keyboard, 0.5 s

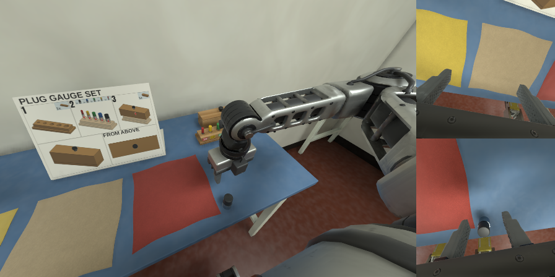R 56 364 231, -2 100 6, 90 -1 43, 54. L -502 245 113, 0 100 0, 94 0 34, 110. Base. Head -20 43. Camera 1332, 0 68 73, 100 0 0

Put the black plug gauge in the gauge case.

R> d5 f28 s43 k1 x1
